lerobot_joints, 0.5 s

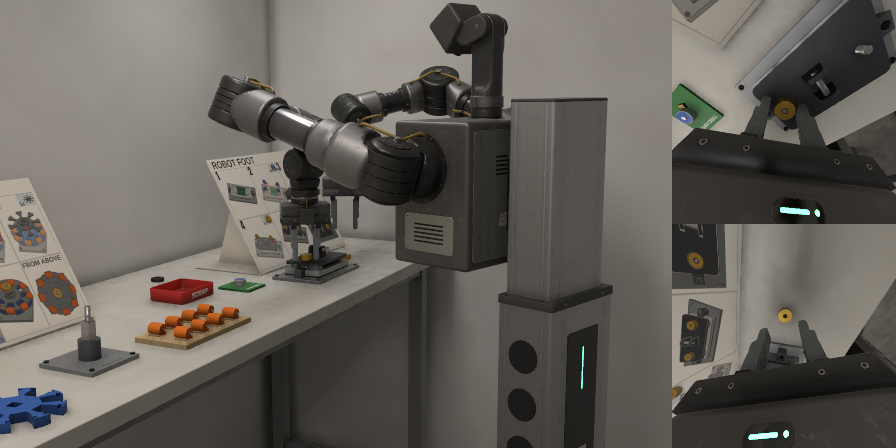R joints 114 11 -115 85 -72 25 29, 572 -122 92, 0 0 -100, -71 -70 0, 40. L joints 110 13 -108 107 -72 14 149, 481 94 55, 0 0 -100, -56 -83 0, 37. Torso joints 649. Base. Camera -976 1394 430, 71 -68 -15, -69 -72 -1
{"right_j1.pos": 113.5, "right_j2.pos": 11.4, "right_j3.pos": -114.8, "right_j4.pos": 85.4, "right_j5.pos": -71.8, "right_j6.pos": 24.6, "right_j7.pos": 28.6, "right_grip.pos": 37, "left_j1.pos": 109.5, "left_j2.pos": 13.3, "left_j3.pos": -107.9, "left_j4.pos": 107.1, "left_j5.pos": -71.6, "left_j6.pos": 14.4, "left_j7.pos": 149.1, "left_grip.pos": 33, "t1.pos": 649.2, "forward.pos": 0.0, "left.pos": 0.0, "turn_left.pos": 0.0}

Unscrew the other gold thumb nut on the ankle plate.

{"right_j1.pos": 113.6, "right_j2.pos": 11.4, "right_j3.pos": -114.8, "right_j4.pos": 85.3, "right_j5.pos": -71.9, "right_j6.pos": 24.7, "right_j7.pos": 28.5, "right_grip.pos": 37, "left_j1.pos": 112.1, "left_j2.pos": 12.4, "left_j3.pos": -111.8, "left_j4.pos": 107.3, "left_j5.pos": -67.5, "left_j6.pos": 15.9, "left_j7.pos": 98.8, "left_grip.pos": 33, "t1.pos": 648.8, "forward.pos": -0.1, "left.pos": 0.0, "turn_left.pos": 0.0}
